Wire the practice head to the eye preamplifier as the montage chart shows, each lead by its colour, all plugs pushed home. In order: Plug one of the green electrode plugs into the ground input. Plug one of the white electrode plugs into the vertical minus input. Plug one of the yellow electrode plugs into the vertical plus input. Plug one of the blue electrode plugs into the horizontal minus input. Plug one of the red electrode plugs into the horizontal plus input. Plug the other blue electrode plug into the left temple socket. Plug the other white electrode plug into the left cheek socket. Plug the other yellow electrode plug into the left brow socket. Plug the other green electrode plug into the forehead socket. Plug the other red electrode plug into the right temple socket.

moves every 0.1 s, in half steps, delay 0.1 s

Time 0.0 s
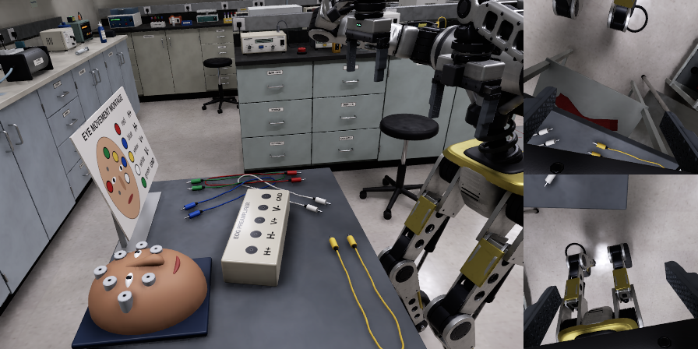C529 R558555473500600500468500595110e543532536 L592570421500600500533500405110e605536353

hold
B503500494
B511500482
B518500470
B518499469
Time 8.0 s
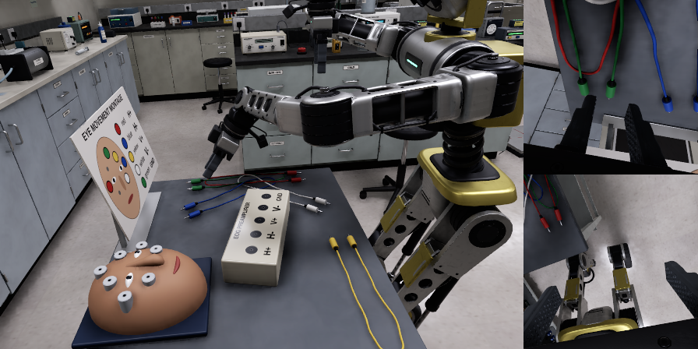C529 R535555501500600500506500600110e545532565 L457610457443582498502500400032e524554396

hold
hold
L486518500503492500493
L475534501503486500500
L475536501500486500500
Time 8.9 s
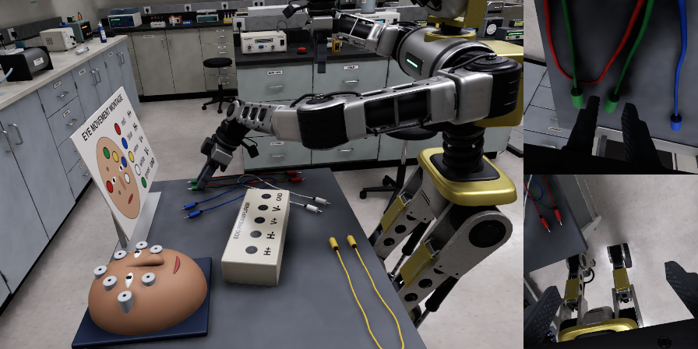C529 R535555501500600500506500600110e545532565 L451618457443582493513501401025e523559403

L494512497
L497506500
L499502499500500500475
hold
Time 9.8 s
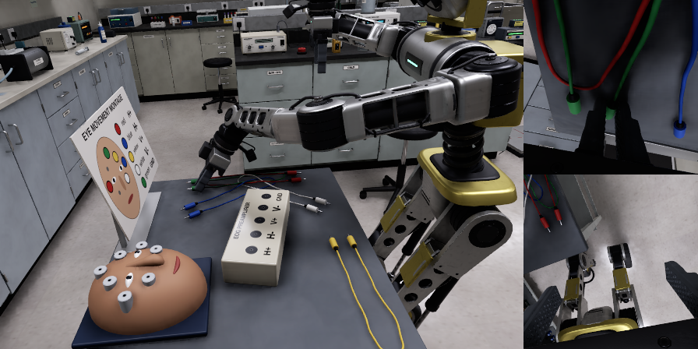C529 R535555501500600500506500600110e545532565 L450620457443582493513500401011e523559404

L504466501510496495500
L513448493524490489500
L522442482541484481500
L536442468552480472500
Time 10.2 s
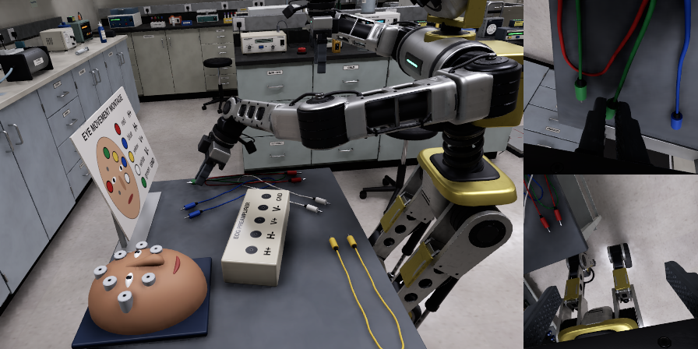C529 R535555501500600500506500600110e545532565 L452612456448585501518512402011e524556396

L551448458554476466500
L560456452554474460500
L562462449553474456500
L564468447548474452500
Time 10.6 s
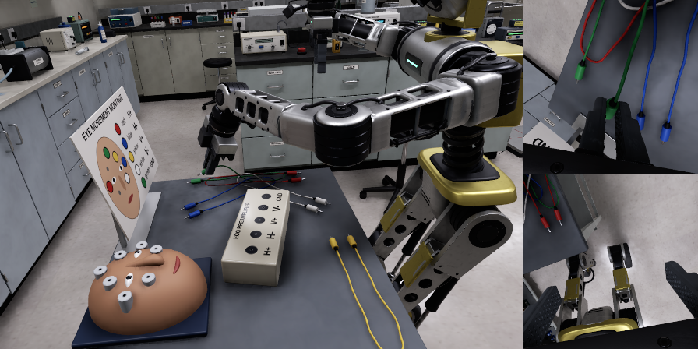C529 R535555501500600500506500600110e545532565 L463602447468590529541541419011e530556376

L565470449545476449500
L565472449542476447500
L565472446538478442500
L566476447535480440500
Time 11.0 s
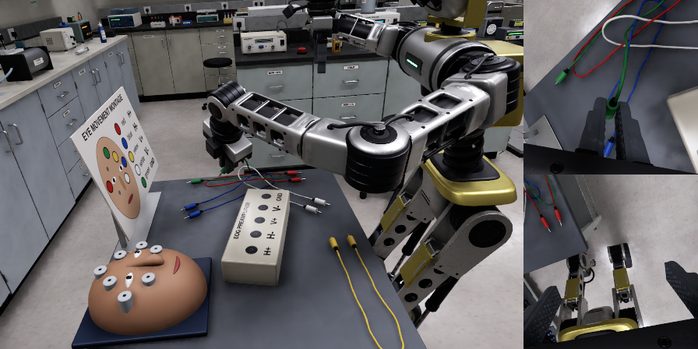C529 R535555501500600500506500600110e545532565 L477595436493584554571542443011e539559363

L566480447532480437500
L565490452527484437500
L561502459521488443500
L545520476516492454500
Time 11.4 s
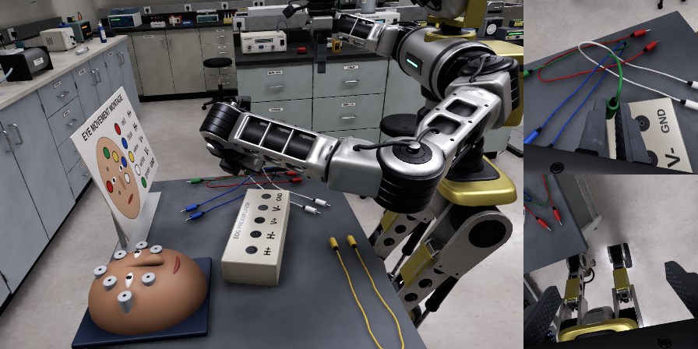C529 R535555500500600500506500600110e545532565 L490592425519567572591516461011e546562356

L525530491512494467500
L511532503505498483500
L506528506
L503516506
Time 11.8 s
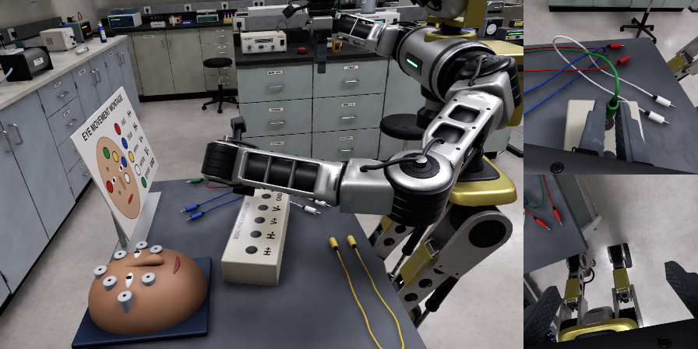C529 R535555501500600500506500600110e545532565 L495597423529557577593500464011e547566356

L501506501500500500500
hold
hold
L499504499
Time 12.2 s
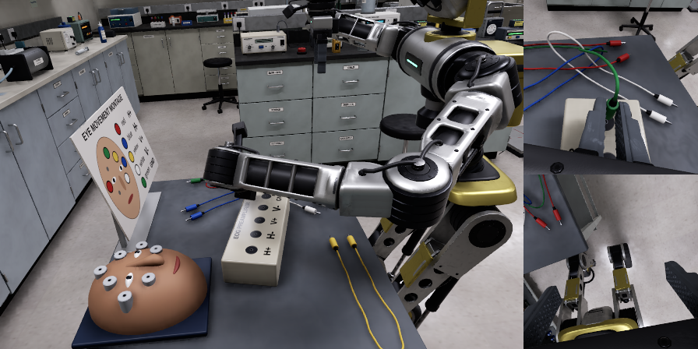C529 R535555501500600500506500600110e545532565 L496599424529557577593500464011e547566356

L500508497
L501512499
L501512499
L500512500
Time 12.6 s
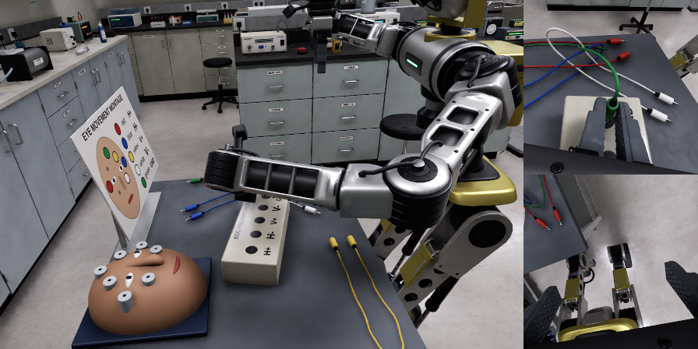C529 R535555501500600500506500600110e545532565 L496601423529557577593500464011e548567356

L500512500
L501510499
hold
hold
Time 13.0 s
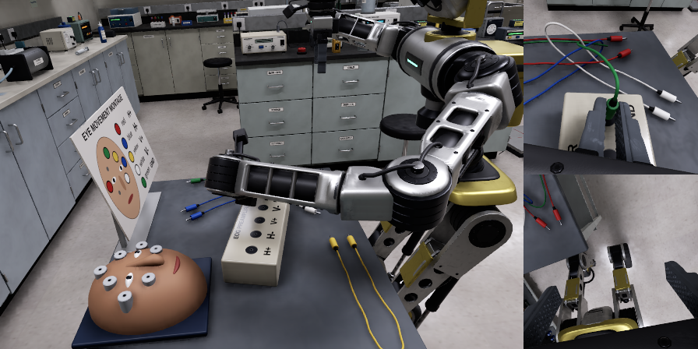C529 R535555501500600500506500600110e545532565 L496602423529557577593500465011e548567356

hold
L500518500e499498501
L500530500
L501538499
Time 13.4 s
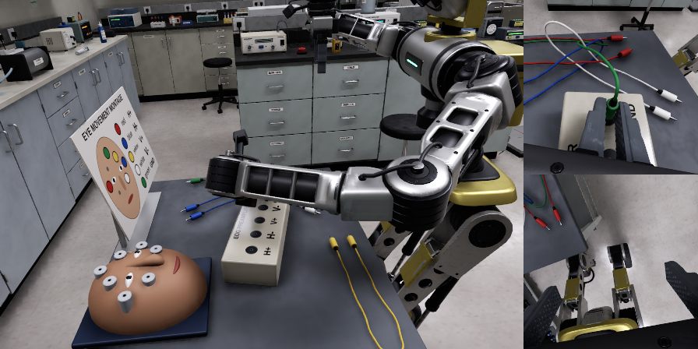C529 R535555501500600500506500600110e545532565 L496603423529557577593501464011e548567356

L503536500
L503538500
hold
L503538500
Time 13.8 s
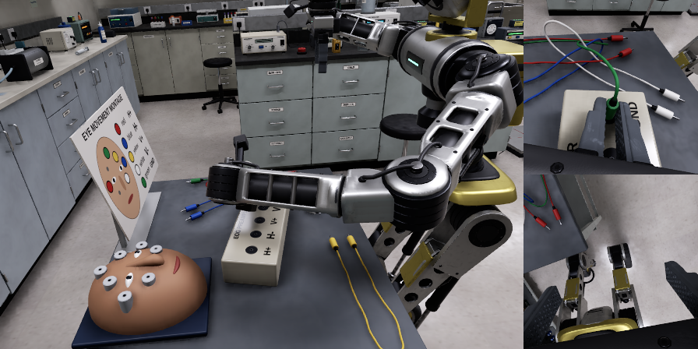C529 R536555501500600500506500600110e545532565 L496604423529554579593502464012e548568357

hold
L503534500
L503516500
L501498499
L501494499
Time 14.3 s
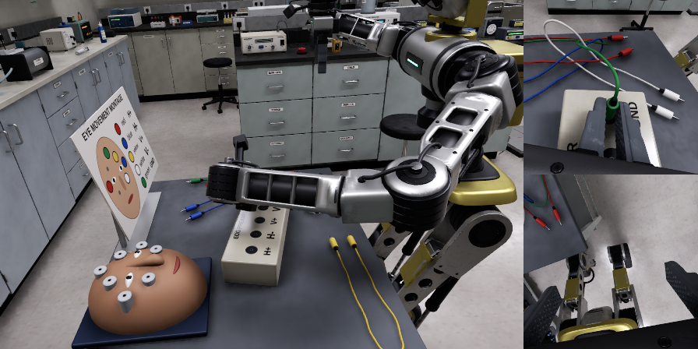C529 R535555501500600500506500600110e545532565 L496604423529556578593501465011e548568357

hold
hold
hold
L503494497500500500515
L503494497500500500512
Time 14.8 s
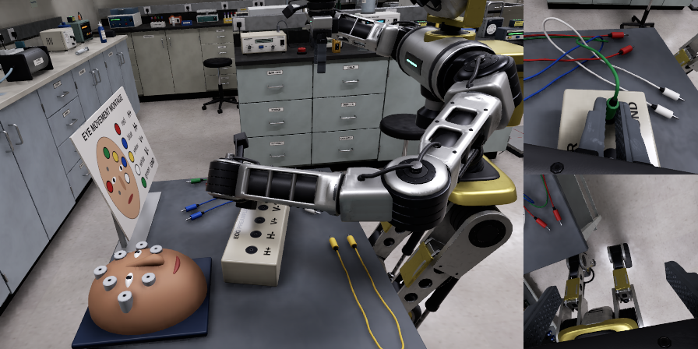C529 R535555501500600500506500600110e545532565 L496604423529558577594500465011e548567356

hold
hold
L499498499
L495486490
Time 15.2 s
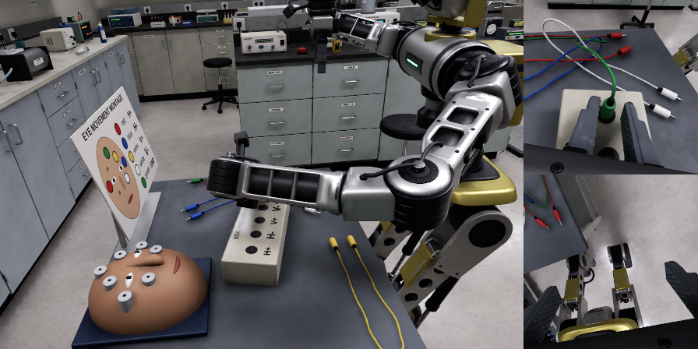C529 R535555501500600500506500600110e545532565 L496603423529558577594500465023e548567356

L492472482
L488458472
L488448466499500499500
L488442464487496490500
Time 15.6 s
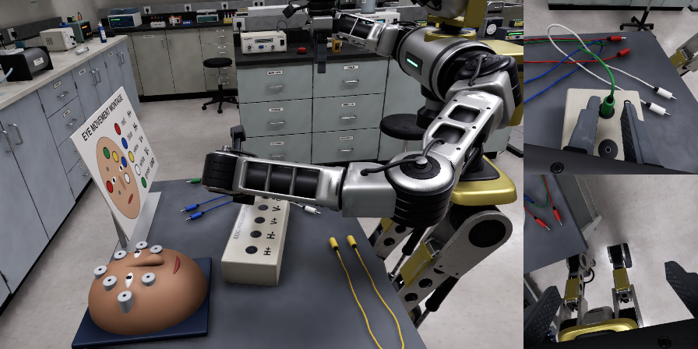C529 R535555501500600500506500600110e545532565 L494596418529558577594500465023e547563355

L492444468473490482509
L505454486460482476500
L520468505450478472500
L532482522444474472500
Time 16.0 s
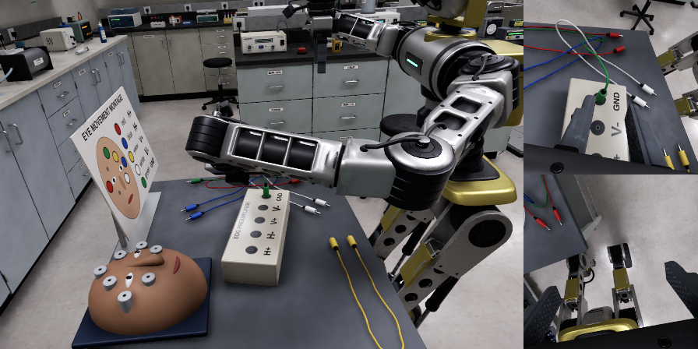C529 R535555501500600500506500600110e545532565 L494586413531570565595480476032e545555356

L538492533443470476500
L539500537443466479500
L539502537443464482500e479466519
L538504536444464486500
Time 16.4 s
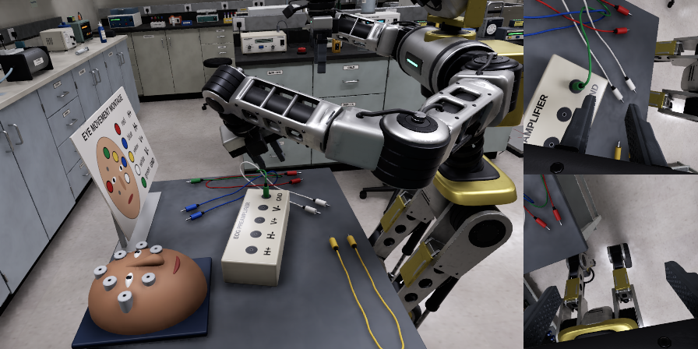C529 R535555501500600500506500600110e545532565 L502584420533586539591460511032e542548359

L539504534446462490500
L540508533445460494500
L539514531443460499500
L532528525445460503500
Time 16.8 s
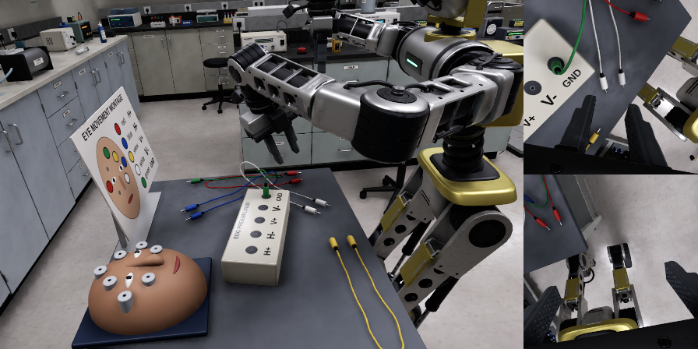C529 R535555500500600500506500600110e545532565 L511586428531595509580469552032e535542366

L524540515448460506500e474474545
L518554504456466508500e480476539
L514562497468474508500e484494532
L510564493483486503500
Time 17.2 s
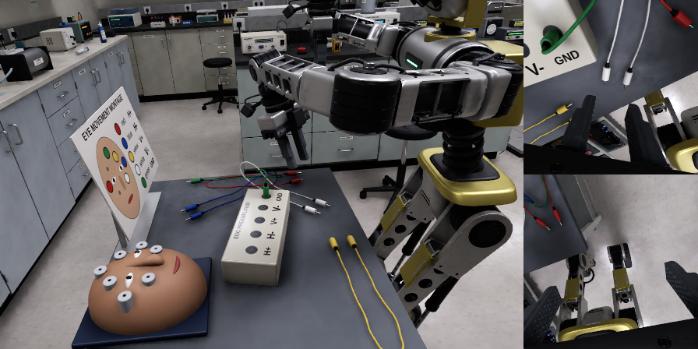C529 R535555501500600500506500600110e545532565 L516595430527595483563496577032e531539375

L508560491
L507550496500500500500
L506538497
L503522500
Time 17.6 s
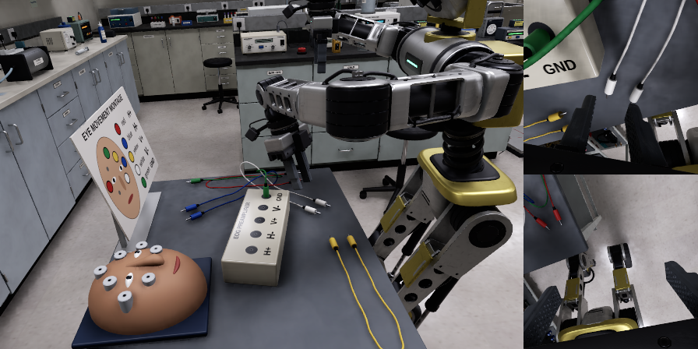C529 R535555500500600500506500600110e545532565 L517607429528594479560500580032e530544375

hold
hold
hold
L506518494500500500492
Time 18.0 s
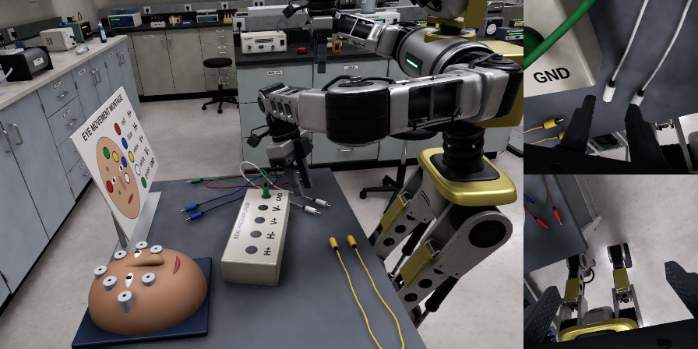C529 R535555501500600500506500600110e545532565 L518609429528594479560500580032e530544375

L511536488500502500500
L512540487
L510534490
L506528494
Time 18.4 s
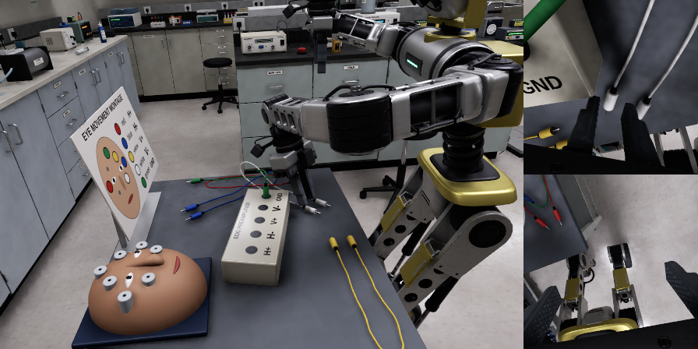C529 R535555501500600500506500600110e545532565 L520617426527594479561500579024e531548373

L504522496
L503518497
L503514497
hold
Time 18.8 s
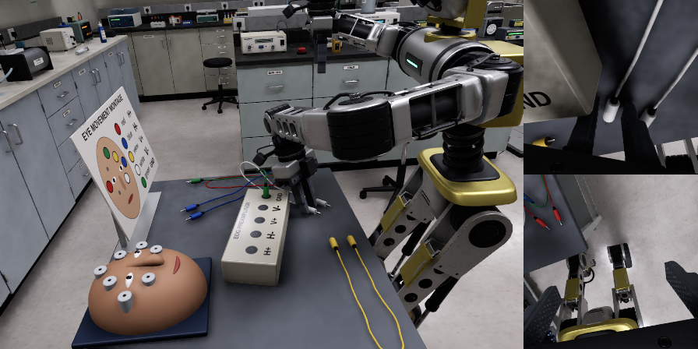C529 R535555501500600500506500600110e545532565 L521621426527594479561500579024e532550373

hold
L500502500501500501476
hold
hold
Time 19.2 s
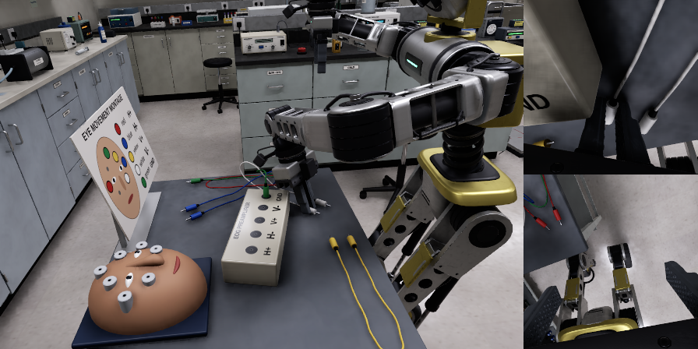C529 R535555501500600500506500600110e545532565 L521621426527594480561500579011e532550372

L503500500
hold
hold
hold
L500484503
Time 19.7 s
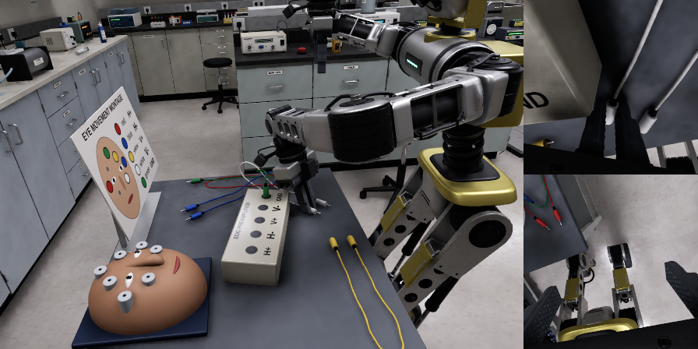C529 R535555501500600500506500600110e545532565 L521621426527594480561500579011e532550372

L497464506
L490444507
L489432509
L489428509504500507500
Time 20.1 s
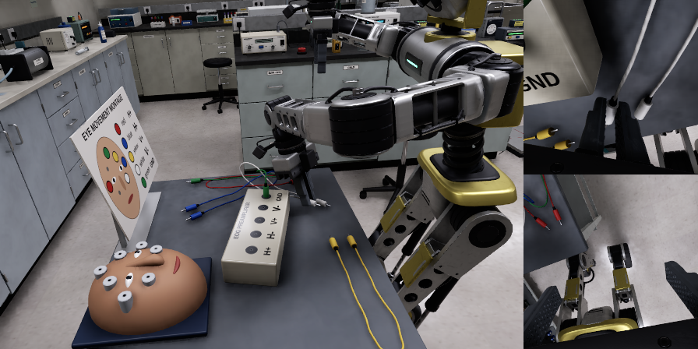C529 R535555501500600500506500600110e545532565 L520614427527594480561500579012e532547372

L490430507513502515500
L489440500522502526500e533466454
L486452495529502533500
L481460488532502536500
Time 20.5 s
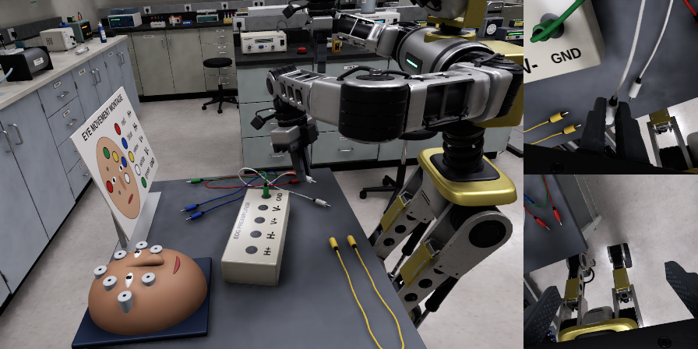C529 R535555501500600500506500600110e545532565 L518599428516598488561500579011e535540367

L478466482532500536500
L477472475531500535500
L474476472529502536500
L474478472531502537500
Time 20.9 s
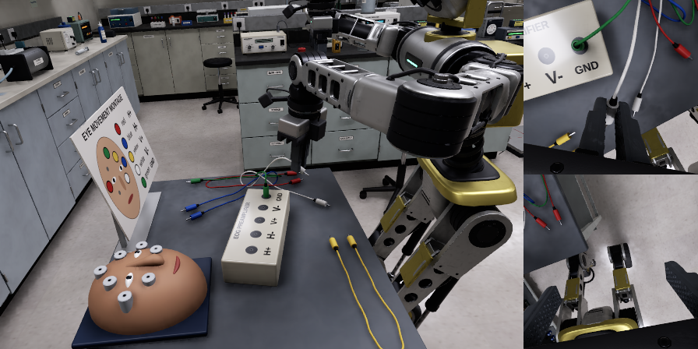C529 R535555501500600500506500600110e545532565 L513591423486598515563498578011e553541348

L472478474531502537500
L471478472531502537500
L470478471531500537500
L470478474531500537500
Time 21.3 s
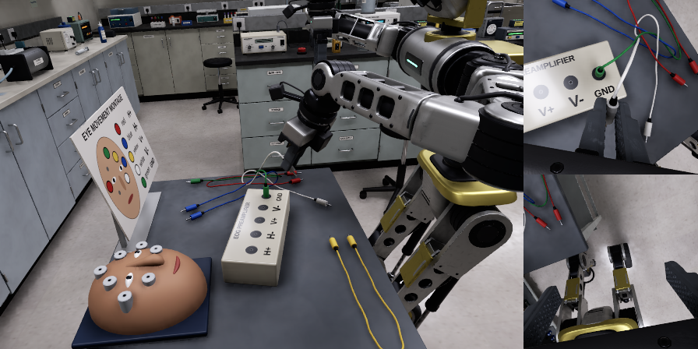C529 R535555501500600500506500600110e545532565 L506586417460584536564498576011e573545338

L470478474531502537500
L470478474531502537500
L471482475531500537500
L473504485531500537500
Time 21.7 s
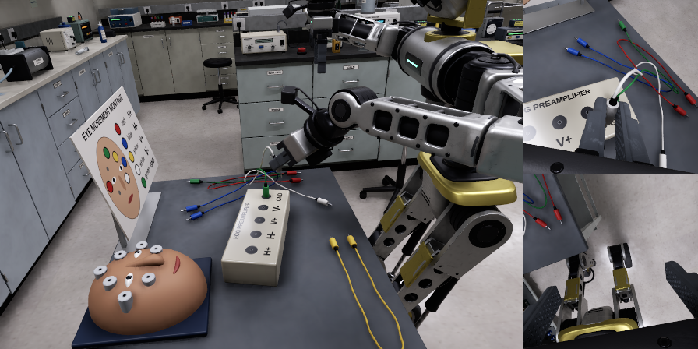C529 R535555501500600500506500600110e545532565 L500581412440560553566499576011e588547335

L476524494529500536500
L484530499519498524500
L490526502509498511500
L493524504503500506500
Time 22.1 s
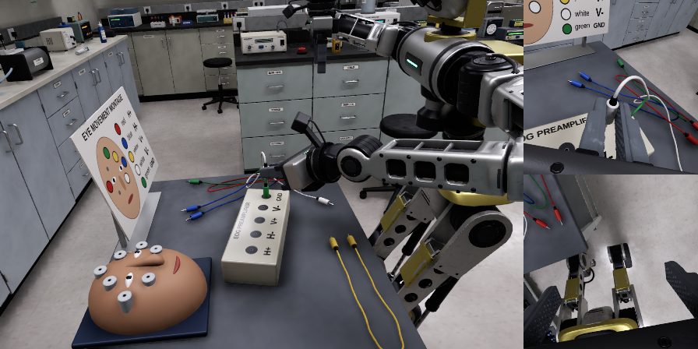C529 R535555500500600500506500600110e545532565 L496586410430537561565500576011e590548335

L493524504
L494522503501500501500
L496518504
L499516504
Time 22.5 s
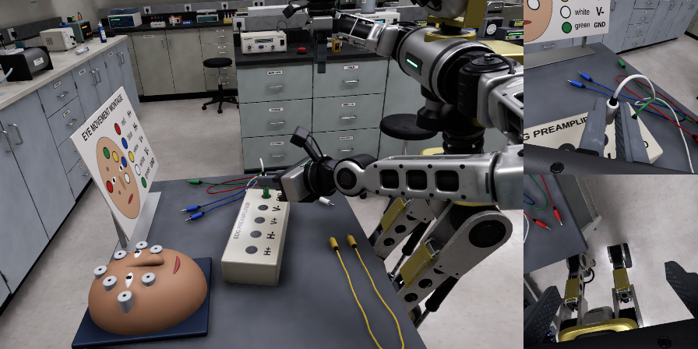C529 R535555501500600500506500600110e545532565 L494591411430534562566500575011e587549335

Re500500500 L499514504e493506502
L499512504e489498503
Re499494504 L499518504e489502503
Re499502501 L497526503e493518502
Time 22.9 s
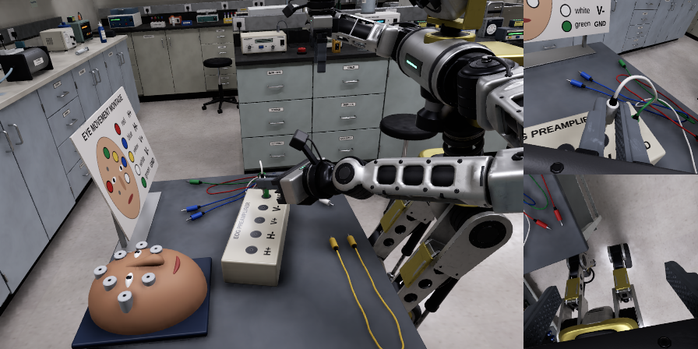C529 R535555501500600500506500600110e545532565 L494593412429535561566500576011e586551335

Re499500501 L496524504e494522503
L496522504e497524503
L496516502
L499508499
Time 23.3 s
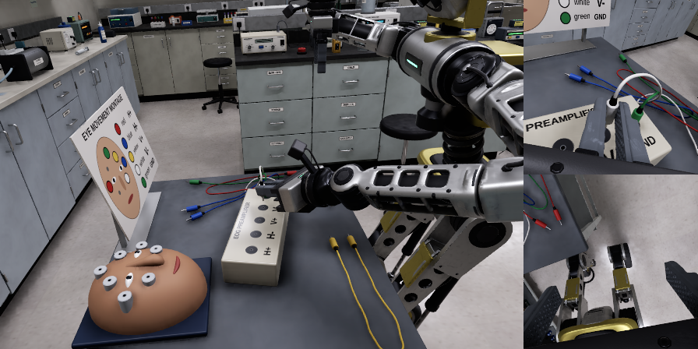C529 R535555501500600500506500600110e545532565 L493598413429534562566500575011e585555336

hold
hold
hold
L500506500
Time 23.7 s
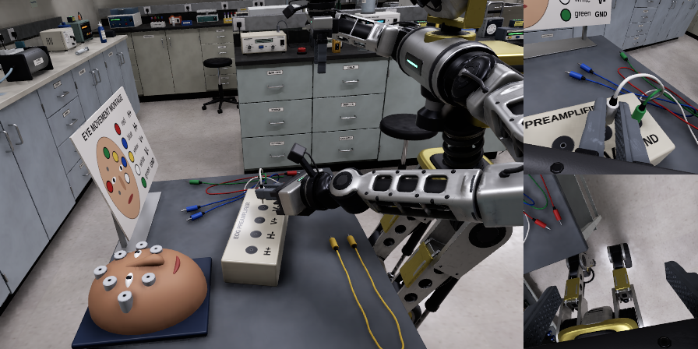C529 R535555501500600500506500600110e545532565 L493598413429534562566500576011e585555336

L503512500
L503516500
L501514499
L500512500
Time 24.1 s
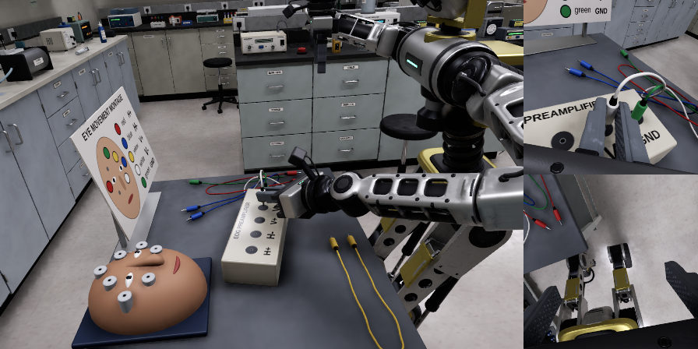C529 R535555501500600500506500600110e545532565 L494601412429534562566500576011e585557336

L503514500
hold
L503508500
hold
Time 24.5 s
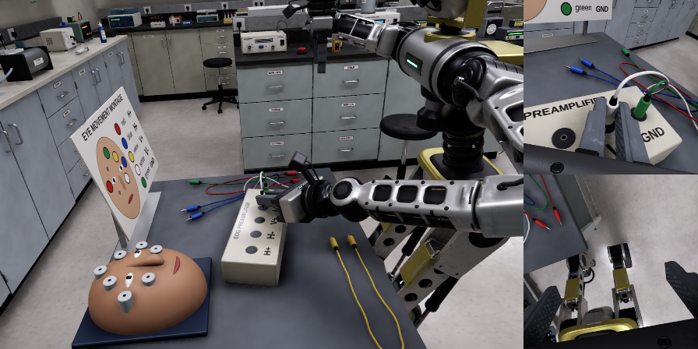C529 R535555501500600500506500600110e545532565 L493602412429534561565501576011e585559336

hold
hold
L506518500
L506530500
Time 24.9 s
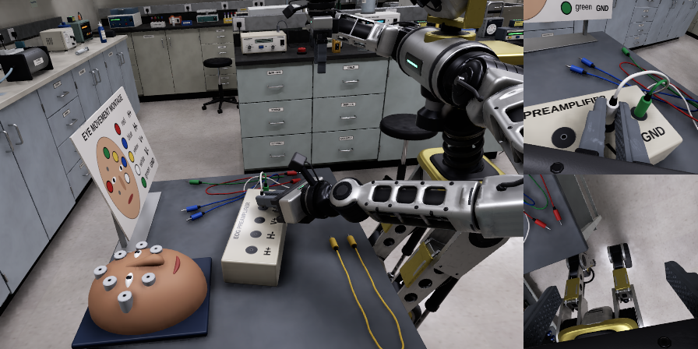C529 R535555501500600500506500600110e545532565 L493602412429534562565501576011e586560336

L506538500
L506536500
L506538500
hold
